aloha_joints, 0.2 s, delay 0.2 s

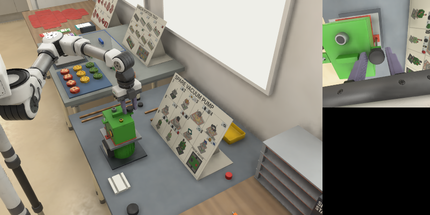R joints -61 99 85 125 79 89 20, 632 -16 230, 0 0 -100, 99 11 0, 38. Torso joints 690. Base. Camera 312 -935 953, 36 71 -60, 88 -48 -3
[-1.064, 1.733, 1.475, 2.178, 1.387, 1.554, 0.343, 0.34, 0.690, 0.000, 0.000, 0.000]

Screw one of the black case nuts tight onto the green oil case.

[-1.070, 1.799, 1.500, 2.172, 1.342, 1.496, -0.497, 0.34, 0.687, 0.000, 0.000, 0.000]
